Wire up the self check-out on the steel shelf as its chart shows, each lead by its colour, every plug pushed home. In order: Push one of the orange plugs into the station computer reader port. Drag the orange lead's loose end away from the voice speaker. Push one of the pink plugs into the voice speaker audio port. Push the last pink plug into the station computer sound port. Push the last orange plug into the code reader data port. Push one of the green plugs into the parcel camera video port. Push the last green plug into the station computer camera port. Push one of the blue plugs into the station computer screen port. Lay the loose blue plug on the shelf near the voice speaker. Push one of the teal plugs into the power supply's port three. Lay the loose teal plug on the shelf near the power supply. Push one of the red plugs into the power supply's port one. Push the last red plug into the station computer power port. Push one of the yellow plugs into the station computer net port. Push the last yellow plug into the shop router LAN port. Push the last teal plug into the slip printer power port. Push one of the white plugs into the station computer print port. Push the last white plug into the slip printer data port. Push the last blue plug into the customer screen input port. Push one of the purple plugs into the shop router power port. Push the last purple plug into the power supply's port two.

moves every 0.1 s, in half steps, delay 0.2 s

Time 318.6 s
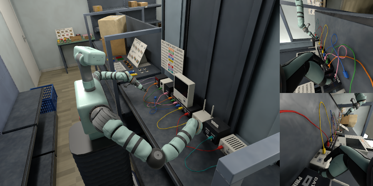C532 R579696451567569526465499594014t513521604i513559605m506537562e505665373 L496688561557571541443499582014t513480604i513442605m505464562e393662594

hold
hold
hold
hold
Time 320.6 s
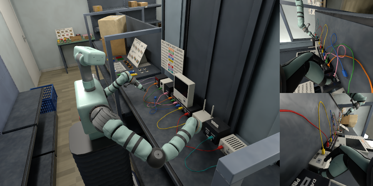C532 R578696453567569525465500594014t513521604i513559605m506537562e505665374 L495689563557572540443500582014t513480604i513442605m505464562e402699569

R458486486500506500500 L488498552492504512500
R443482481501508502500 L484496575489506515500e492460541
R431480477501512502500 L478496590487506518500e495454543
R422482474499514503500 L478500594486506520500e497450544
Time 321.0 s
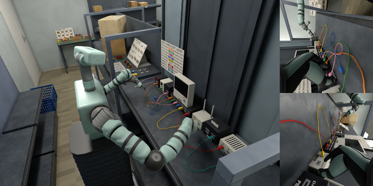C532 R569693449568570521471500596014t513521604i513559605m506537562e501662366 L492689576551580533446500584017t512482604i513440605m505464562e400692576

R418486471499516503500 L479502596487506522500e504446544
R423488472501516502500 L479502598489506521500e513446540
R429488476501514502500 L479508596489506521500e520448535
R436490477501514502500 L479512591489506521500e527450531
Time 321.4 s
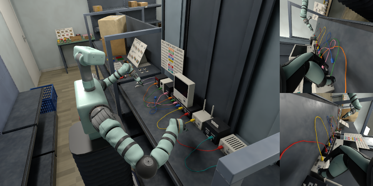C532 R552690443570570513482500598014t513521604i513559605m506537562e491655354 L487690598539590522450500587017t512482604i513440605m505464562e401681585

R453492484501510502500 L479516591491506523500
R468492489498506501500 L482522593491506523500
L484526587491506521500
R495498498 L485528578494506519500
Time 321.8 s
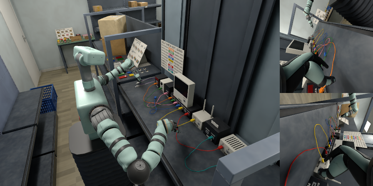C532 R543689440570571508489500599014t513521604i513559605m506537562e485652349 L483694616526596512455501589017t512482604i513440605m505464562e409669591

L487520556497504514500
L491510531499502509500
L494504513502500506500
L496498501
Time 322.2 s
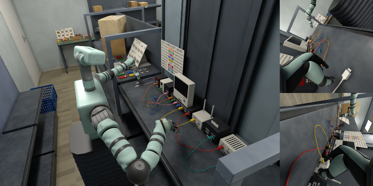C532 R543689440570571508489500599014t513521604i513559605m506537562e485652348 L480699629517598506458502591017t512482604i513440605m505464562e422660592

hold
hold
hold
hold
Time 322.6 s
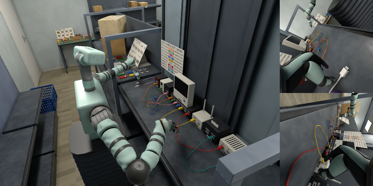C532 R542689440570571508489500599014t513521604i513559605m506537562e485652348 L480699629516598507457500590017t512482604i513440605m505464562e422660592

R499498498
R499498496
R499498496
hold
